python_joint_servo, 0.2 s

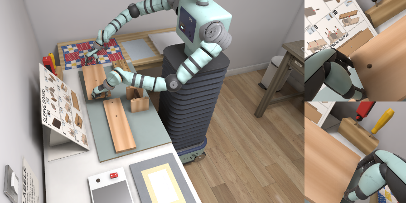R joints 51 47 -61 76 61 -48 67, 597 -223 931, 2 23 -97, 100 -6 1, 35, tips 8 8 104, 10 74 105, 5 36 61. L joints 44 11 -23 64 40 -69 52, 611 79 929, 0 -24 -97, -100 2 0, 36, tips 8 -7 104, 10 -74 105, 5 -36 61. Torso joints 368. Base. Camera 716 1077 1867, -28 -65 -70, -94 35 5
right.servo_j([0.895, 0.827, -1.057, 1.319, 1.070, -0.843, 1.177])
right.gripper.move(0.035)
right.move_thumb(0.008, 0.008, 0.104)
right.move_index(0.010, 0.074, 0.105)
right.move_middle(0.005, 0.036, 0.061)
left.servo_j([0.760, 0.199, -0.405, 1.123, 0.690, -1.207, 0.907])
left.gripper.move(0.036)
left.move_thumb(0.008, -0.007, 0.104)
left.move_index(0.010, -0.074, 0.105)
left.move_middle(0.005, -0.036, 0.061)
torso.move(0.368)
base.move(0.000, 0.000, 0.000)

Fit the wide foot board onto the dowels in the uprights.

right.servo_j([0.906, 0.828, -1.051, 1.386, 1.069, -0.890, 1.227])
right.move_thumb(0.013, 0.006, 0.105)
right.move_index(0.013, 0.072, 0.106)
left.servo_j([0.733, 0.229, -0.386, 1.213, 0.747, -1.269, 0.902])
left.gripper.move(0.035)
left.move_thumb(0.013, -0.006, 0.104)
left.move_index(0.013, -0.071, 0.105)
left.move_middle(0.005, -0.036, 0.062)
